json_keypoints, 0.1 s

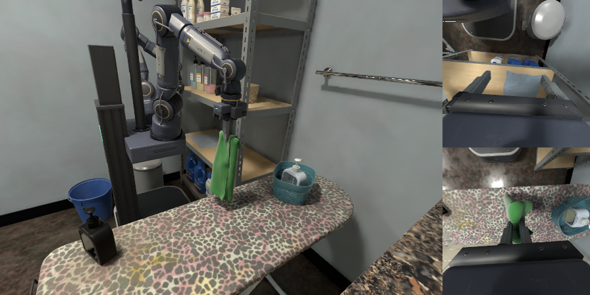R 162 -554 934, 0 0 -100, 100 4 0, 13. L 281 262 897, 0 0 -100, 0 100 0, 110. Camera -237 -1126 1197, 50 77 -41, 85 -53 4
{"right": {"points": [161.7, -553.8, 1053.9, 145.1, -554.7, 933.9, 178.5, -553.2, 933.9]}, "left": {"points": [280.8, 261.3, 1017.5, 280.6, 326.6, 897.6, 280.6, 196.6, 897.4]}}

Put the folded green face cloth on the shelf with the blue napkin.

{"right": {"points": [177.4, -528.0, 1051.4, 163.7, -528.9, 931.4, 191.3, -527.4, 931.5]}, "left": {"points": [280.7, 261.4, 1017.5, 280.6, 326.5, 897.6, 280.6, 196.5, 897.4]}}
